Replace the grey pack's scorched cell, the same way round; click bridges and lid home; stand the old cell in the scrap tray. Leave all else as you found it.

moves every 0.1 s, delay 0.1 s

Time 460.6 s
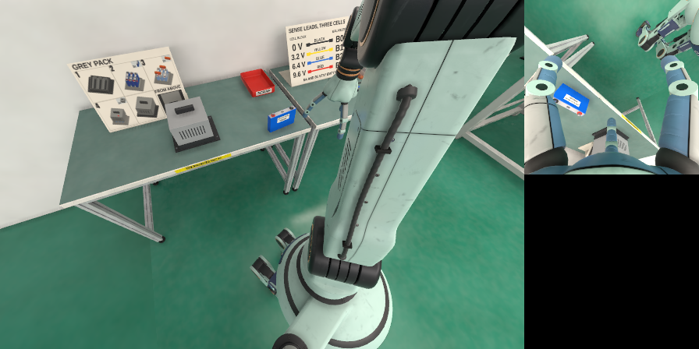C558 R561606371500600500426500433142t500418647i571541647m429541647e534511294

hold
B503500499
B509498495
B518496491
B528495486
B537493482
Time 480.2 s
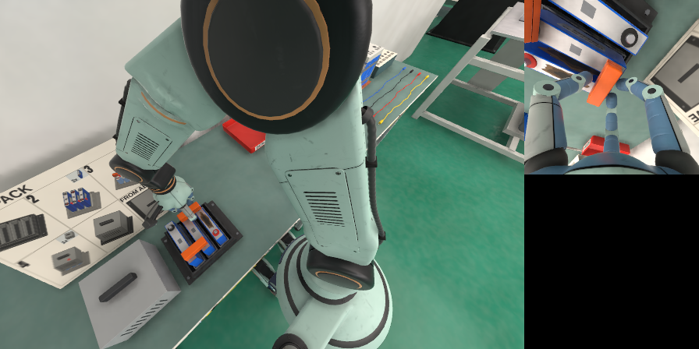C558 R441635304500600500434500575032t500460646i514508647m486508647e504515285

hold
Rt500505500i495497500m506497499
Rt500506499i495497499m506497499
Rt500506500i495497500m505497500
Rt500505500i495497500m504497500
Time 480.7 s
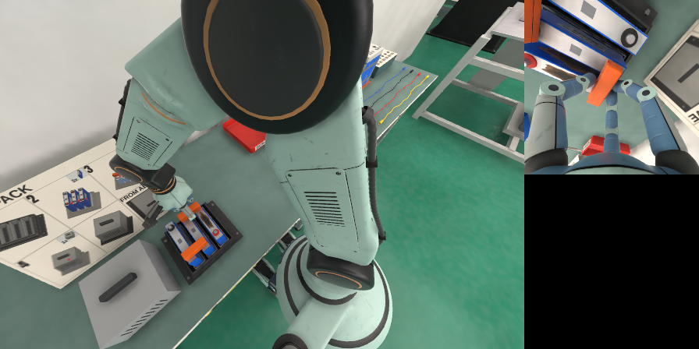C558 R441635304500600500434500575017t500467647i508504647m493504647e504515285

Rt500504498i494497496m506496496
R500500500t500515494i482490486m519489486
Rt500525489i472484474m529484474
Rt500527487i470483471m531483470
Rt500527488i470483472m531483471
hold
hold
R499498501
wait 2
R499495500
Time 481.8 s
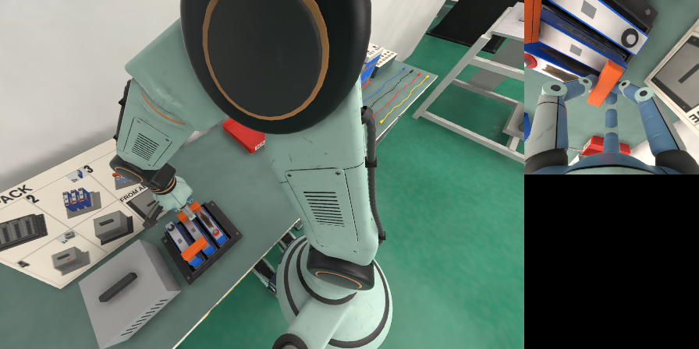C558 R441635304500600500434500575011t500470646i505502645m495502646e504515286

R499492501
R500490501
R500490501
R501491500
R501493500
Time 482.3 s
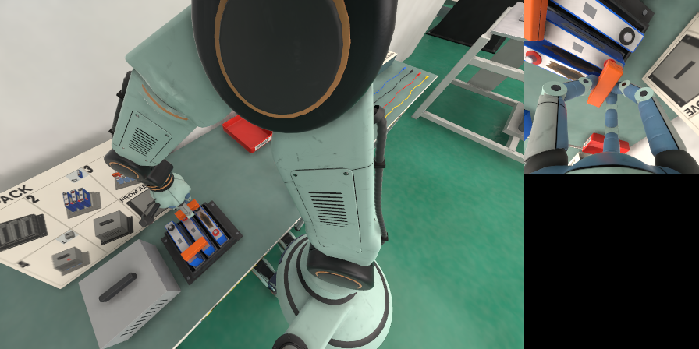C558 R441631304500600500434500575011t500471646i505502645m495502646e506514285

R500496500
R499498501
hold
R500500500
hold
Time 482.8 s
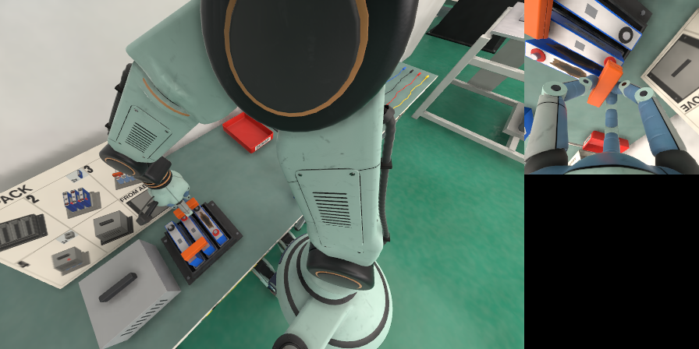C558 R441629304500600500434500575011t500471646i505502645m495502646e507514284

hold
hold
hold
R500501500
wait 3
R503496501
R508493503
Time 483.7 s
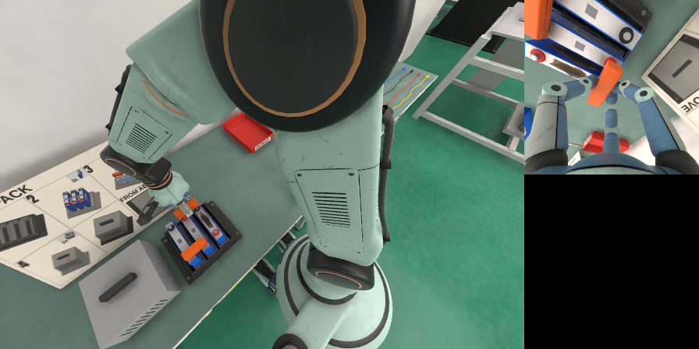C558 R441629304500600500434500575011t500471646i505502645m495502646e507514284

R519495509
R530498515499500499500
R539503519
R542508521
R539520520500500498500
